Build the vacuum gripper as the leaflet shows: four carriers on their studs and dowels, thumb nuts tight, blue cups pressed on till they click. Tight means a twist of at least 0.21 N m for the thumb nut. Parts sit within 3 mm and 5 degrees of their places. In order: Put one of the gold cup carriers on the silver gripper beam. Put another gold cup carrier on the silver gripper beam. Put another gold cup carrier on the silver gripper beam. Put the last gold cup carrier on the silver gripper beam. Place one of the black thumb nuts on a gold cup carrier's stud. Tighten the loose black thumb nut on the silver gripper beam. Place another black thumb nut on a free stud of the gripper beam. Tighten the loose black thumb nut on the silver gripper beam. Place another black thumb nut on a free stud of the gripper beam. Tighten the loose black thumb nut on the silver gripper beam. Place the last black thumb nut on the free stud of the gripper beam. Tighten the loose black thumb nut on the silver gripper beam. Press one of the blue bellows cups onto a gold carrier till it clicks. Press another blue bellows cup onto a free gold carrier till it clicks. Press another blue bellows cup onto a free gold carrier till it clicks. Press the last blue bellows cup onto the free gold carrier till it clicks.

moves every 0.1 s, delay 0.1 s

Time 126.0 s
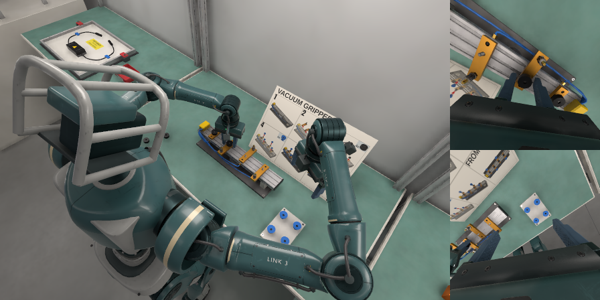C553 R560664346500600500533500406110e559633275 L506710416500600500408500539036e434648435

L466480512500470500510
L452488518500458500500
L447495520499453500500
L447500520499452500500
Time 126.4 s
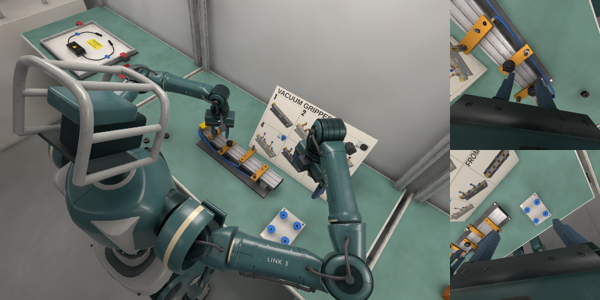C553 R560664346500600500533500406110e558633275 L494702420500600500400500503046e422643440

L447502519500452501500
L447505519500451501500
L447506519499451501500
L447508520499452500500
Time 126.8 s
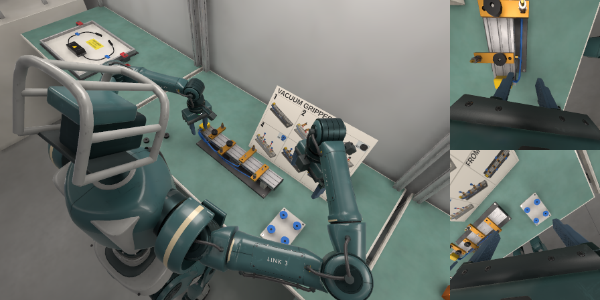C553 R560664346500600500533500406110e558633275 L472702428501600500422501438046e399643445

L448510520500452500500e444503494
L447512520500451501500e445503490
L448512519499452501500e449504486
L451516518499455501500e452505483
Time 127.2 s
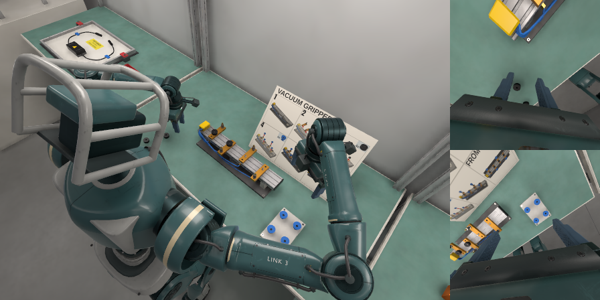C553 R560664346500600500533500406110e558633275 L450706436501600500480500402046e375645443

L458520515500461500500
L472523510500474500500
L487525505500488501500
L497519502
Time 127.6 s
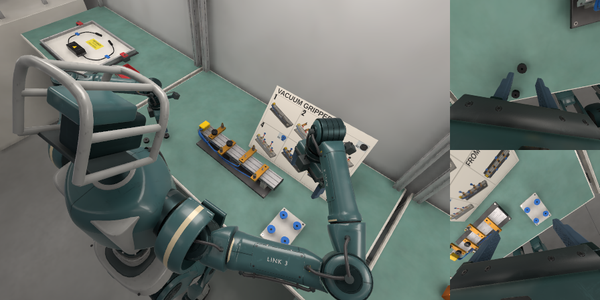C553 R560664346500600500533500406110e558633275 L433713442501600500534500406046e358648436

L500509500
hold
hold
hold
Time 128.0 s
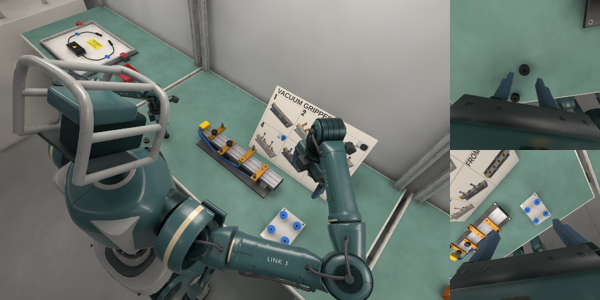C553 R560664346500600500533500406110e559633275 L432719443500600500537500407046e358649436

L501501500
L501509501
L501517503
L501520503
L501520502
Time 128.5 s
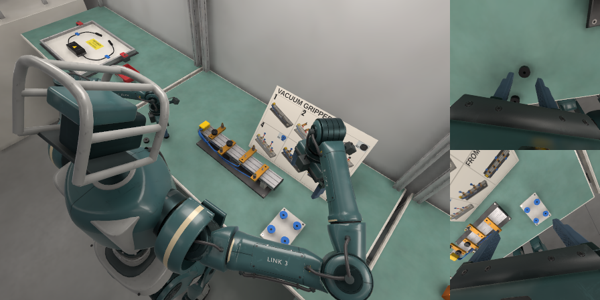C553 R560664346500600500533500406110e559633275 L432722443500600500537500407046e359650437

L500518500
L500516500
L500509500
L500503500
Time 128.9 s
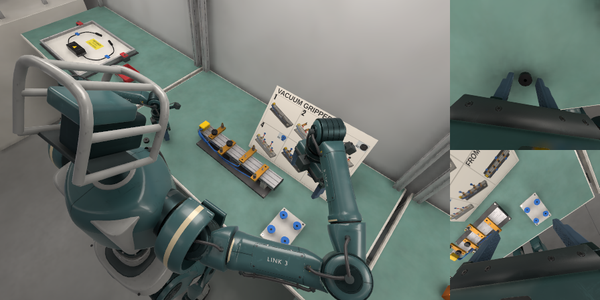C553 R560664346500600500533500406110e559633275 L432729444500600500537500407046e361653437

hold
L500500500501500500460
L500500500501500500460
L500500500500500500460
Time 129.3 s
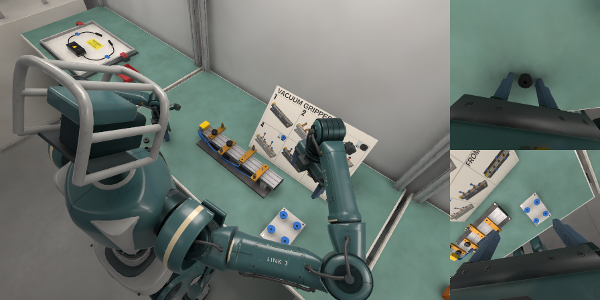C553 R560664346500600500533500406110e559633275 L432730444500600500537500407041e361653437

L500500500500500500463
hold
hold
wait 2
L502486499499499500500
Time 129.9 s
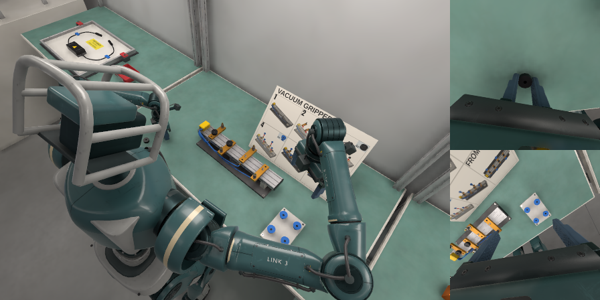C553 R560664346500600500533500406110e559633275 L432730444500600501537501407026e361653437

L507473496499497500500
L521466490500490500500
L535467482500483500500e530489513
L547470477499478500500
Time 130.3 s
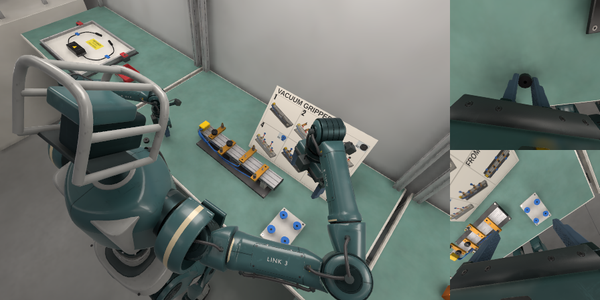C553 R560664346500600500533500406110e559633275 L436721442500600500543500410026e363651438

L553473474499475500500
L554476473499474500500
L555477473500473500500
L556479472500473500500
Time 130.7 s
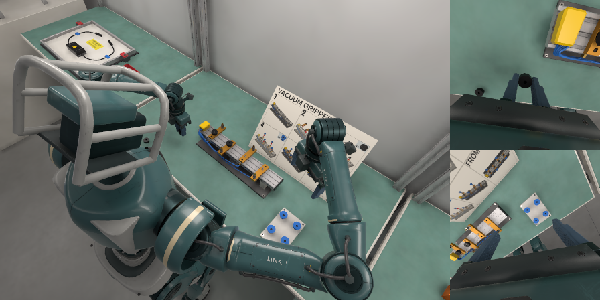C553 R560664346500600500533500406110e559633275 L457710432500600500570500429026e383647444

L557481472500473500500e564488497
L558483472500473500500
L557486472500474500500
L557488471500474499500
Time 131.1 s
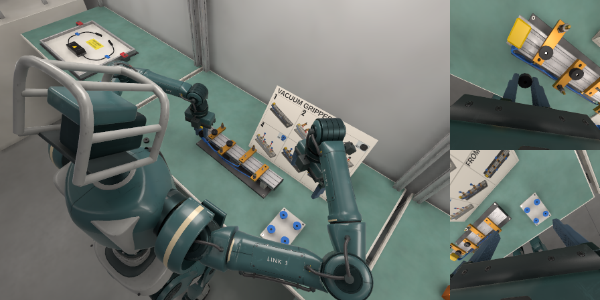C553 R560664346500600500533500406110e559633275 L481702420499600500592500461026e409643444

L557490471500473499500
L558492472500473499500
L557494473500474499500
L553499475500476499500
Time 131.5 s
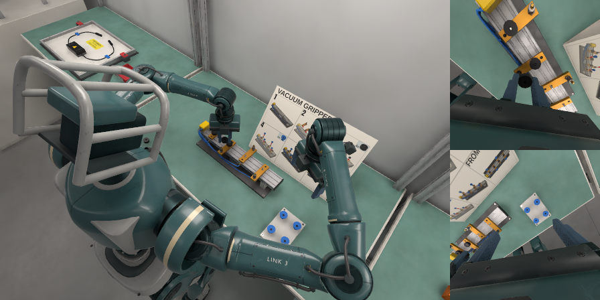C553 R560664346500600500533500406110e559633275 L504698409500600500600500498026e434641434

L544506479500480499500
L526516488500488499500
L510522497
L501517502
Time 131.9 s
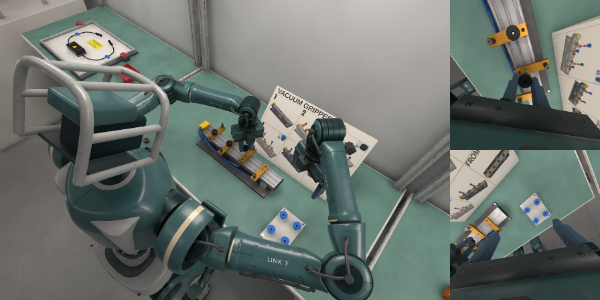C553 R560664346500600500533500406110e559633275 L522700400500600500597500526026e450642422

L499507502500500500500
hold
hold
hold
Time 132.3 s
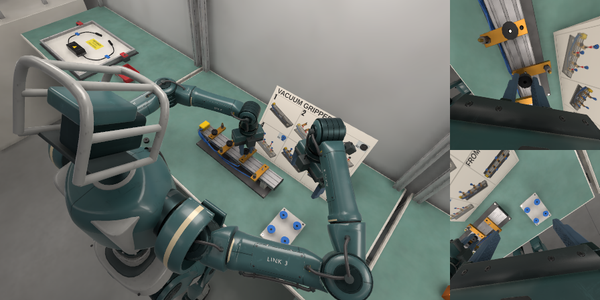C553 R560664346500600500533500406110e559633275 L522704400500600500597500526026e450645422

L500500500
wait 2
L500501500
L501504500
L501506500
L501506500
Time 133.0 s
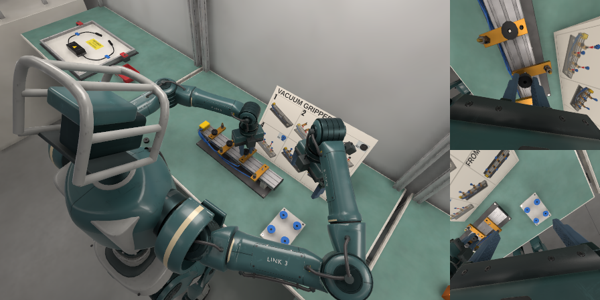C553 R560664346500600500533500406110e558633275 L523705400500600500597500526026e450645422

L500505500
L500505500
L500505501
L500506501
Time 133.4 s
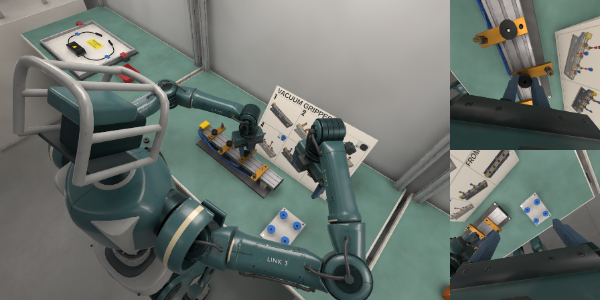C553 R560664346500600500533500406110e558633275 L523708400500600500597500526026e451646422

L500506500
L500507500
L500505500
L500502500
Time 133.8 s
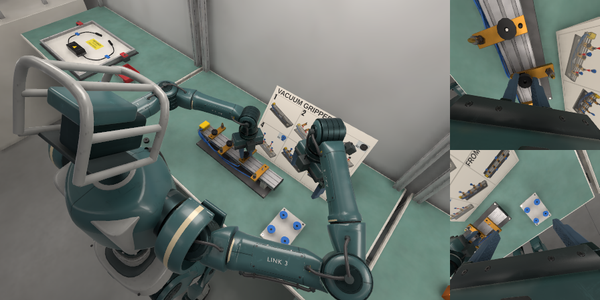C553 R560664346500600500533500406110e559633275 L523710400500600499597500526026e451647421

hold
hold
L500501501500524500500
L500501501501548500500
L501501501501559499500
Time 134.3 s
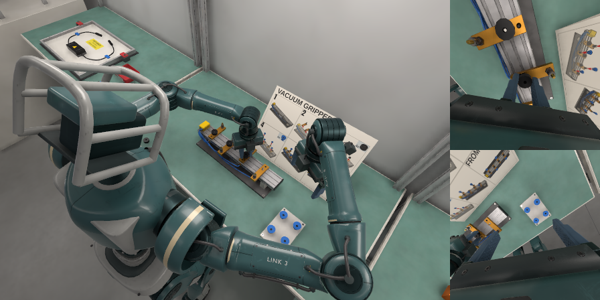C553 R560664346500600500533500406110e558633275 L523710400500600499599500514026e451648421

L501501501500560499500
L501501501500561499500
L501501500500561499500
L501501500500561499500
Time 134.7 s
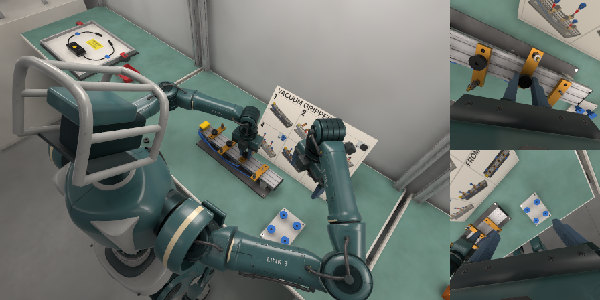C553 R560664346500600500533500406110e558633275 L523710400500600500576500435025e451648421

L501501500501561499500
L501501500500560499500
L501502499500561499500
L501501499500561499500
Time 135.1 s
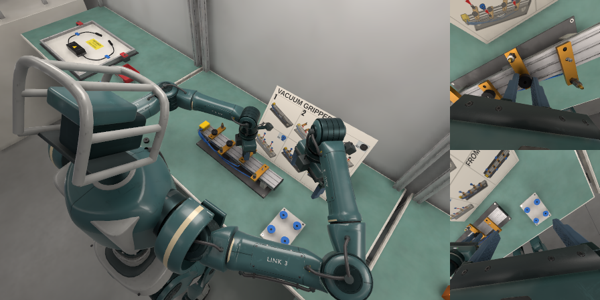C553 R560664346500600500533500406110e559633275 L523710400500600500500500400025e451648421

L501501499500561500500
L501501499500561499500
L501501499500561499500
L501501499500561499500
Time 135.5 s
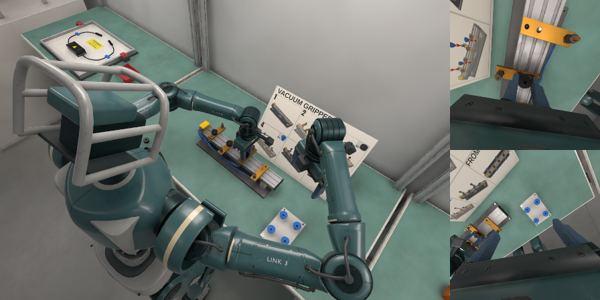C553 R560664346500600500533500406110e559633275 L523710400500600500424500435025e451649421

L501501499500560499500
L501501499500561499500
L500501499500561499500
L500501499500562499500
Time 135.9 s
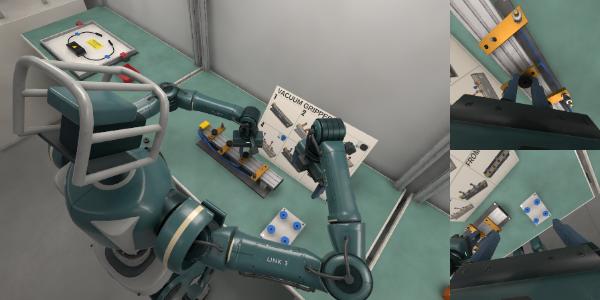C553 R560664346500600500533500406110e558633275 L523710400500600500401500516025e451649421

L500501499500561499500
L500501499500561499500
L500501499500559499500
L500501499500548500500
